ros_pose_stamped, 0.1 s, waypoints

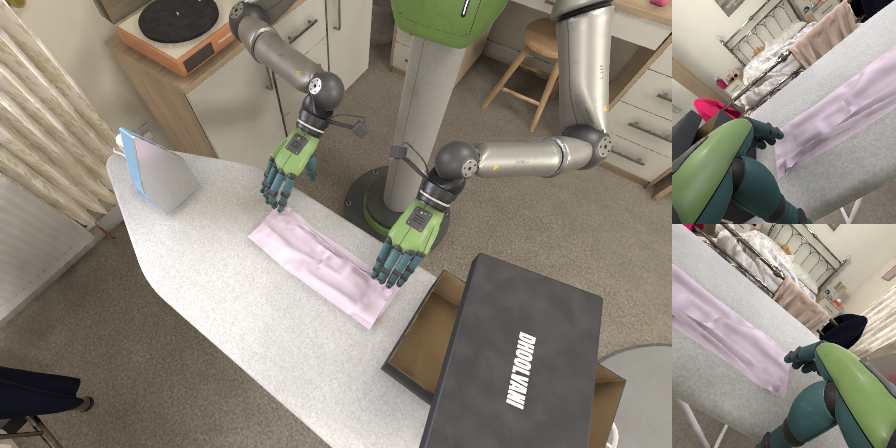R 585 -91 928, 21 -3 -98, 97 -10 21, 96, tips 15 -12 123, 21 106 124, 4 106 125, -13 107 122, -28 104 102. L 618 166 926, 22 -3 -97, -97 10 -23, 96, tips 15 12 123, 21 -105 124, 4 -106 125, -13 -107 121, -28 -105 102. Camera 900 217 1588, -39 -25 -89, -51 86 -2
right_pose: {position: {x: 0.5849, y: -0.0913, z: 0.9278}, orientation: {x: 0.739, y: 0.666, z: 0.067, w: 0.083}}
right_gripper: {position: 0.0960}
right_thumb: {thumb_x: 0.0148, thumb_y: -0.0120, thumb_z: 0.1230}
right_index: {index_x: 0.0214, index_y: 0.1058, index_z: 0.1242}
right_middle: {middle_x: 0.0036, middle_y: 0.1060, middle_z: 0.1255}
right_ring: {ring_x: -0.0127, ring_y: 0.1070, ring_z: 0.1217}
right_little: {little_x: -0.0281, little_y: 0.1045, little_z: 0.1022}
left_pose: {position: {x: 0.6179, y: 0.1662, z: 0.9265}, orientation: {x: -0.667, y: 0.737, z: -0.086, w: 0.074}}
left_gripper: {position: 0.0960}
left_thumb: {thumb_x: 0.0149, thumb_y: 0.0123, thumb_z: 0.1229}
left_index: {index_x: 0.0211, index_y: -0.1055, index_z: 0.1242}
left_middle: {middle_x: 0.0037, middle_y: -0.1061, middle_z: 0.1254}
left_ring: {ring_x: -0.0127, ring_y: -0.1068, ring_z: 0.1214}
left_little: {little_x: -0.0283, little_y: -0.1045, little_z: 0.1021}

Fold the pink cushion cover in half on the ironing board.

right_pose: {position: {x: 0.5876, y: -0.0920, z: 0.9078}, orientation: {x: 0.741, y: 0.667, z: 0.053, w: 0.064}}
right_thumb: {thumb_x: 0.0149, thumb_y: -0.0118, thumb_z: 0.1235}
right_index: {index_x: 0.0212, index_y: 0.1051, index_z: 0.1247}
right_middle: {middle_x: 0.0037, middle_y: 0.1060, middle_z: 0.1254}
right_ring: {ring_x: -0.0126, ring_y: 0.1066, ring_z: 0.1215}
right_little: {little_x: -0.0280, little_y: 0.1039, little_z: 0.1026}
left_pose: {position: {x: 0.6206, y: 0.1655, z: 0.9065}, orientation: {x: -0.669, y: 0.738, z: -0.070, w: 0.058}}
left_thumb: {thumb_x: 0.0148, thumb_y: 0.0125, thumb_z: 0.1235}
left_index: {index_x: 0.0210, index_y: -0.1057, index_z: 0.1246}
left_middle: {middle_x: 0.0038, middle_y: -0.1056, middle_z: 0.1253}
left_ring: {ring_x: -0.0126, ring_y: -0.1070, ring_z: 0.1213}
left_little: {little_x: -0.0283, little_y: -0.1040, little_z: 0.1025}
